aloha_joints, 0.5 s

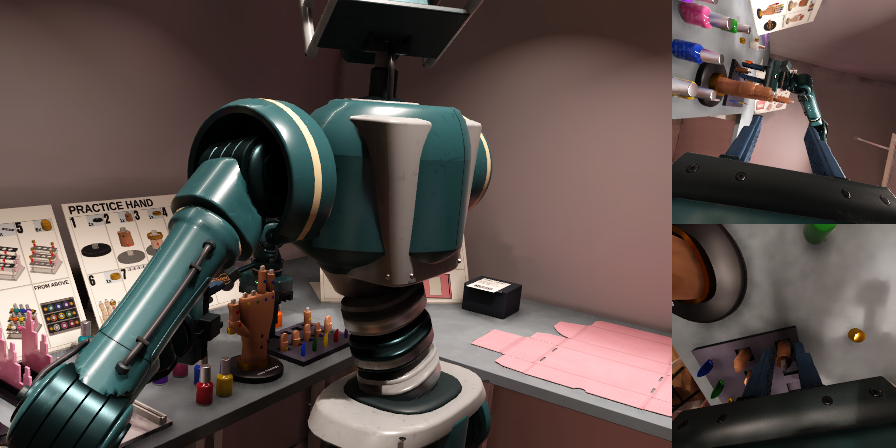R joints 88 45 -122 100 -99 58 -33, 431 -230 39, 0 0 -100, 100 2 0, 28. L joints -13 51 -36 130 138 -17 -19, 291 43 183, 38 -93 0, 0 0 100, 56. Torso joints 456. Base. Camera -479 772 527, 58 -79 -18, -79 -60 7
[-0.220, 0.897, -0.637, 2.262, 2.400, -0.292, -0.336, 0.51, 1.529, 0.779, -2.123, 1.749, -1.725, 1.004, -0.569, 0.25, 0.456, 0.000, 0.000, 0.000]

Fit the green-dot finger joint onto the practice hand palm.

[-0.220, 0.896, -0.636, 2.261, 2.400, -0.292, -0.336, 0.51, 1.526, 0.778, -2.124, 1.747, -1.727, 1.002, -0.569, 0.09, 0.456, 0.000, 0.000, 0.000]
